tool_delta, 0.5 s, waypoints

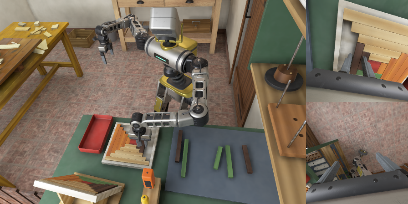R -393 874 1299, 0 100 0, 27 0 96, 110. L -142 1007 646, 0 100 0, -98 0 18, 30. Base. Camera 1049, -6 72 69, 100 8 0

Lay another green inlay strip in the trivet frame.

R499501500 L500500492499499501501
